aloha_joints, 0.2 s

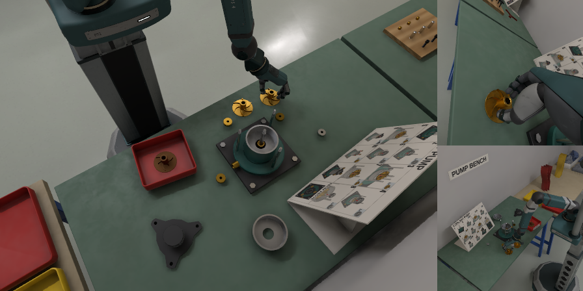R joints -51 61 107 -24 0, 391 430 32, 0 0 -100, 63 77 0, 39, tips 15 20 124, 21 74 125, 4 74 126. Torso joints 810. Base. Camera 841 -34 837, -39 22 -89, 48 88 0
[-0.887, 1.056, 1.864, -0.424, 0.001, 0.40, 0.015, 0.020, 0.124, 0.021, 0.074, 0.125, 0.004, 0.074, 0.126, 0.810, 0.000, 0.000, 0.000]

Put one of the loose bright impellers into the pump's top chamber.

[-0.887, 1.057, 1.862, -0.424, 0.001, 0.39, 0.015, 0.023, 0.124, 0.021, 0.071, 0.125, 0.004, 0.071, 0.126, 0.810, 0.000, 0.000, 0.000]
